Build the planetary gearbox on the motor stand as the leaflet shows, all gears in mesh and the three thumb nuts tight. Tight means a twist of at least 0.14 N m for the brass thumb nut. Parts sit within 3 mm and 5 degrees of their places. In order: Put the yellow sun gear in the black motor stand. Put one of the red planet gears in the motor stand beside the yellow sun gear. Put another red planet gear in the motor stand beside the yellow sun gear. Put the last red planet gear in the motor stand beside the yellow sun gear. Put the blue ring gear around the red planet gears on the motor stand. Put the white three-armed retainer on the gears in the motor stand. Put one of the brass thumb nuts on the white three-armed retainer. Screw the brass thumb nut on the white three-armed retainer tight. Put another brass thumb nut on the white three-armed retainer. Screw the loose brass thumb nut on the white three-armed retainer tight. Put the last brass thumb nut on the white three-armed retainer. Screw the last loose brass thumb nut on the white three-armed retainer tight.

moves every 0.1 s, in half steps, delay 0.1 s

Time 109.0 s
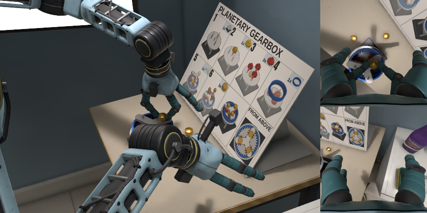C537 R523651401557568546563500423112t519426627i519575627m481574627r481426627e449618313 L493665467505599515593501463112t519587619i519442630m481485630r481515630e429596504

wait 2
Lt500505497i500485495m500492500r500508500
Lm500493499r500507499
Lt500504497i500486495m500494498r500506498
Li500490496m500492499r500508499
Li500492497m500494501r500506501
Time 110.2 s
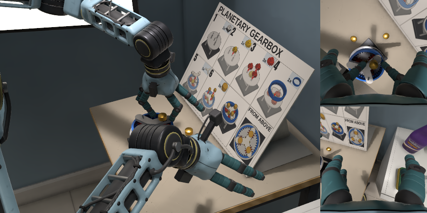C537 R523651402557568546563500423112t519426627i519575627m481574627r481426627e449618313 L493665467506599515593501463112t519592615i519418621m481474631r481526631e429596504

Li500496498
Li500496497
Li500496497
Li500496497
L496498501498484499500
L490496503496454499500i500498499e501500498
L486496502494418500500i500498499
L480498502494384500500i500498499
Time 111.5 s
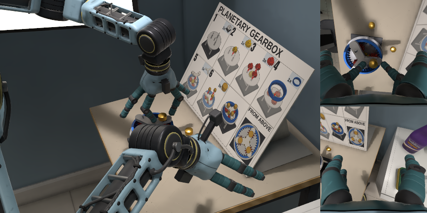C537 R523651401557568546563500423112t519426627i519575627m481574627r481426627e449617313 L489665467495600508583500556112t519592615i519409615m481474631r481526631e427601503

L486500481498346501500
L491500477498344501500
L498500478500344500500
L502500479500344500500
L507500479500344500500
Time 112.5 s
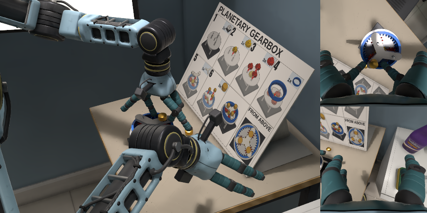C537 R523651401557568546563500423112t519426627i519575627m481574627r481426627e449618313 L490665460496600491408500539112t519592615i519408615m481474631r481526631e423612497

L520500503499344498500
L519500509500344500500
L516500512500346500500
L513500517500346500500
L510498520501346498500
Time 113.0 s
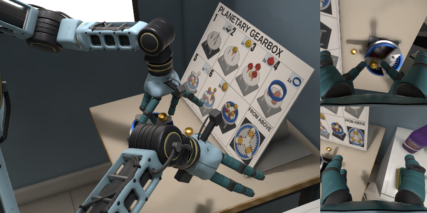C537 R523651402557568546563500423112t519426627i519575627m481574627r481426627e449617313 L494665460505600493422500437112t519592615i519408615m481474631r481526631e421617493

L504498522501344498500
L498498523501344498500e491522469
L494500523500344500500e493520469
L490498524500344500500
L487500520500354500500
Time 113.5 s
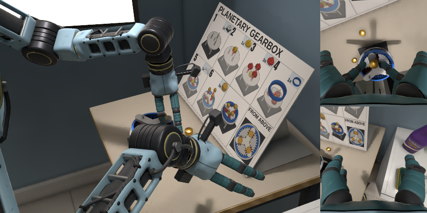C537 R523651401557568546563500423112t519426627i519575627m481574627r481426627e449617313 L496665464509600502518500402112t519592615i519408615m481474631r481526631e419622486

L486500516502370499500
L489502512502402499500
L491500505502442499500
hold
hold
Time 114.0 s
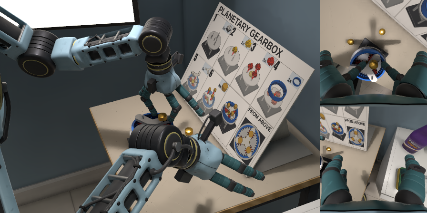C537 R523651401557568546563500423112t519426627i519575627m481574627r481426627e449618313 L494665467505600507584500447112t519592615i519408615m481474631r481526631e418625480

hold
hold
L498498501500500500500m500508500r500493500
Lm500512498r500488498
Lm500514496r500486496
Lm500514495r500486495
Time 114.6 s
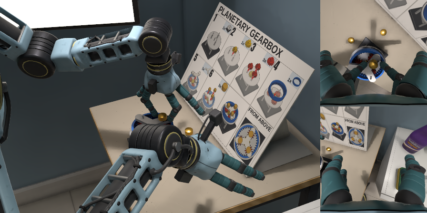C537 R523651402557568546563500423112t519426627i519575627m481574627r481426627e449618313 L494665467505600508586500449112t519592615i519408615m481479631r481521631e418625479

Lm500514495r500486495
Lm500514494r500486494
L496498501
hold
hold
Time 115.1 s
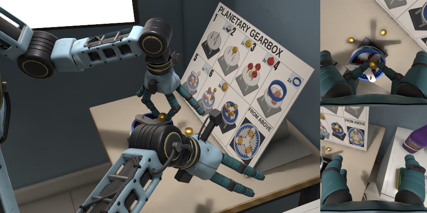C537 R523651401557568546563500423112t519426627i519575627m481574627r481426627e449618313 L494665467505600508586500449112t519592615i519408615m481484629r481516629e418625479

Lm500513495
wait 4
L499498498500530500500
L503498495500564500500e505488526
L505498490500604500500
L508498485500628500500
L505498482500644500500
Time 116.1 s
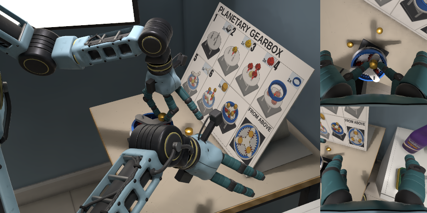C537 R523651401557568546563500423112t519426627i519575627m481574627r481426627e449617313 L495665466506600507570500429112t519592615i519408615m481484629r481516629e418624482

L502498479500652500500
L496498478500654500500
L492496479498656501500e511474538
L486498481498656501500e511472538
L483498484498656501500
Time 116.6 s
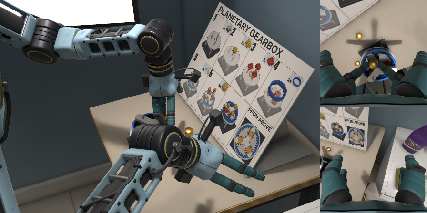C537 R523651401557568546563500423112t519426627i519575627m481574627r481426627e449617313 L496665462509600499476501403112t519592615i519408615m481484629r481516629e420620489

L480498487498654501500
L476498490498654501500
L476498495498654501500
L475498499501654502500
L474498503501654502500
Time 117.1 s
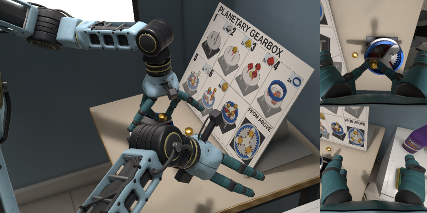C537 R523651401557568546563500423112t519426627i519575627m481574627r481426627e449617313 L492665459504600492404501474112t519592615i519408615m481484629r481516629e421615495

L473496508501654502500
L477496513501654502500
L478496517499654502500
L483498520500654500500
L488498522500654500500e514464519
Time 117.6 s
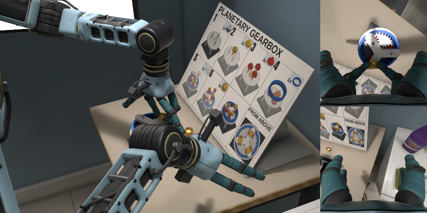C537 R523651402557568546563500423112t519426627i519575627m481574627r481426627e449617313 L488665461494600494430501572112t519592615i519408615m481483630r481515629e423610499

L492498523500654500500
L496496522501654502500
L500496523501652502500
L504496522500654500500
L509498518500654500500
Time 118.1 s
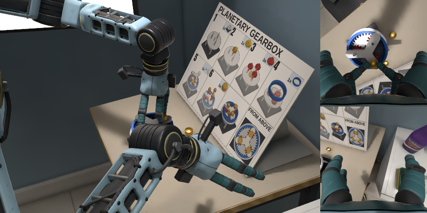C537 R523651402557568546563500423112t519426627i519575627m481574627r481426627e449617313 L487665465491600502529501596112t519592615i519408615m481483629r481515629e425604503

L513498515500654500500
L516498512502654499500
L517498508501650498500
L516498504499638498500
L513498501499616498500
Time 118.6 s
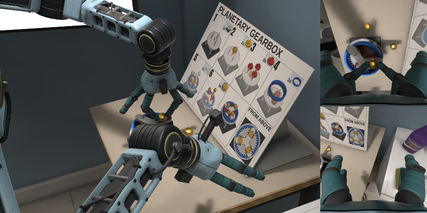C537 R523651401557568546563500423112t519426627i519575627m481574627r481426627e449617313 L491665468497600509598501522112t519592615i519408615m481484629r481516629e427599504

L508498500500578500500
L502498499500542500500
hold
hold
hold
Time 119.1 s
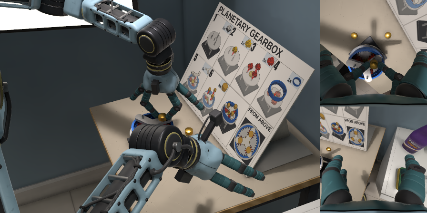C537 R523651401557568546563500423112t519426627i519575627m481574627r481426627e449617313 L493665468502600509595501469112t519592615i519408615m481485629r481516629e428597505

hold
Lm500492499r500508499
Lm500494499r500507499
Lm500494498
Lm500491500r500508500
Lm500494502r500504502
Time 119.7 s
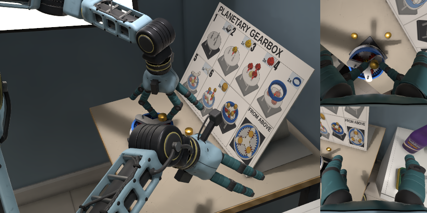C537 R523651402557568546563500423112t519426627i519575627m481574627r481426627e449617313 L492665468502600509595501469112t519592615i519408615m481480628r481522628e428597505

Lm500497502
Lm500499502r500500502
hold
Lm500500501r500499501
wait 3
L498496501
L496494501499496498500
L492494502499470498500e501496502
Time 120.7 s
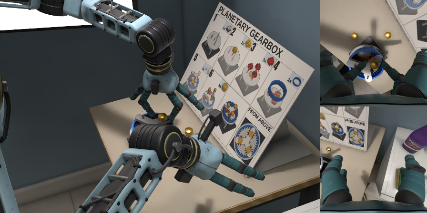C537 R523651402557568546563500423112t519426627i519575627m481574627r481426627e449617313 L493665468502600509595501469112t519592615i519408615m481474631r481525631e428597505

L488496501500436500500
L482498501500398500500
L479500498500370500500
L476498495500354500500
L476500490500348500500
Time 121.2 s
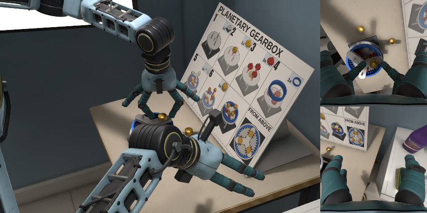C537 R523651402557568546563500423112t519426627i519575627m481574627r481426627e449617313 L491664468499600509599500514112t519592615i519408615m481474631r481525631e427598505

L480498487500346500500
L483500484500346500500e495524489
L486500481500344500500e495522489
L492498479500344500500
L496498478498344501500
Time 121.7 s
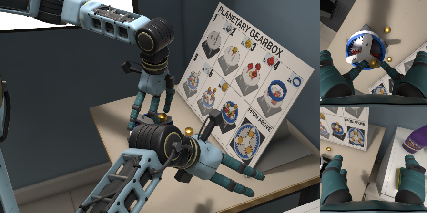C537 R523651402557568546563500423112t519426627i519575627m481574627r481426627e449617313 L487664465492600503536500593112t519592615i519408615m481474631r481525631e425603503

L502500479498346501500
L507500479498346501500
L509500481500346500500
L513498486500344500500
L516498489500344500500
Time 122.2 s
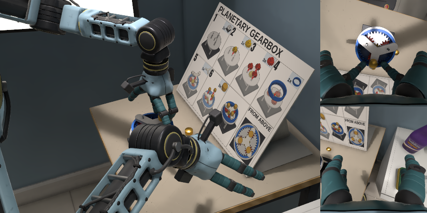C537 R523651402557568546563500423112t519426627i519575627m481574627r481426627e449617313 L488664461493600494435500576112t519592615i519408615m481474631r481525631e424609500

L519498495499344498500e491524484
L520500498499346498500
L520500503499346498500
L519500507500346500500
L516500512500344500500
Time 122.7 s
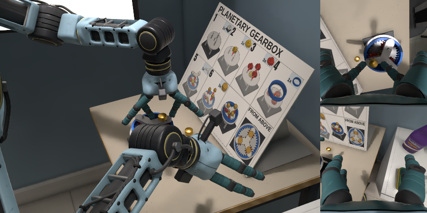C537 R523651402557568546563500423112t519426627i519575627m481574627r481426627e449617313 L492664460502600491402500479112t519592615i519408615m481474631r481525631e422614496

L515500516499344498500
L510500520501344498500
L506500521501344498500e492522473
L500500523502344499500
L496498522502346499500
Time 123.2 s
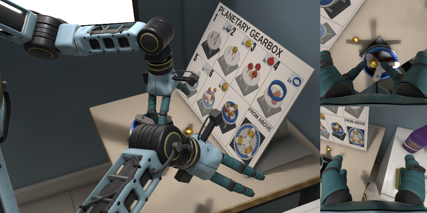C537 R523651401557568546563500423112t519426627i519575627m481574627r481426627e449617313 L495664463509600498472500404112t519592615i519408615m481474631r481525631e420620490

L492498523500346500500
L487498520502348499500
L486500516502362499500
L485500513502382499500e495514468
L488502508502422499500
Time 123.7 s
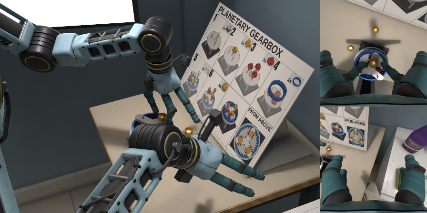C537 R523651401557568546563500423112t519426627i519575627m481574627r481426627e449618313 L494664467506600506569500428112t519592615i519408615m481474631r481525631e418624482

L491500505502458499500
hold
hold
hold
hold
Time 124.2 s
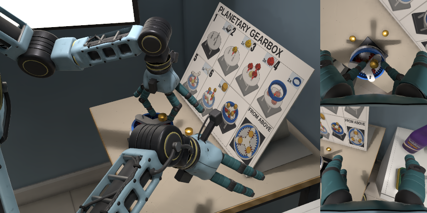C537 R523651402557568546563500423112t519426627i519575627m481574627r481426627e449618313 L493664467504600509590500456112t519592615i519408615m481474631r481525631e418625480

Lm500506502r500494502
Lm500514496r500486496
Lm500515496r500485496
Lm500514495r500486495
Lm500514494r500486495
hold
